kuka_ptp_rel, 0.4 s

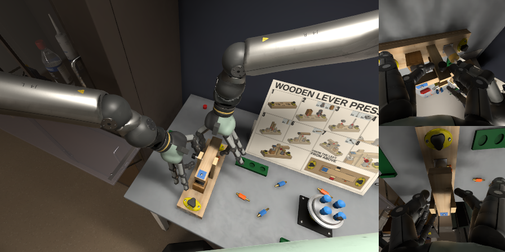R joints 108 30 -121 108 -60 24 -74, 446 -116 129, -24 14 -96, -49 -87 0, 51, tips 0 -35 144, 23 98 133, 0 33 146, -23 98 133. L joints 100 30 -119 124 -30 -12 -41, 425 -48 123, 11 -57 -82, 79 -45 42, 30, tips 0 24 144, 23 -97 134, 0 -23 147, -23 -99 132. Torso joints 796. Base. Camera 131 -7 666, 61 -6 -79, -9 -100 0

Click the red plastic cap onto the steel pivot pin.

R: PTP_REL {A1 4.38, A2 0.34, A3 0.35, A4 -0.94, A5 -2.04, A6 5.30, A7 -1.06}
R: GRIP(47.7)
R: SET_thumb({thumb_x 0.0, thumb_y 3.6, thumb_z 0.0})
R: SET_index({index_x 0.0, index_y 2.8, index_z -1.7})
R: SET_middle({middle_x 0.0, middle_y -1.4, middle_z 0.0})
R: SET_ring({ring_x 0.0, ring_y 1.5, ring_z -1.5})
L: PTP_REL {A1 0.27, A2 3.12, A3 -0.83, A4 -0.62, A5 0.41, A6 2.27, A7 -3.06}
L: GRIP(29.5)
L: SET_index({index_x 0.0, index_y -2.2, index_z -2.0})
L: SET_ring({ring_x 0.0, ring_y -1.7, ring_z -0.9})
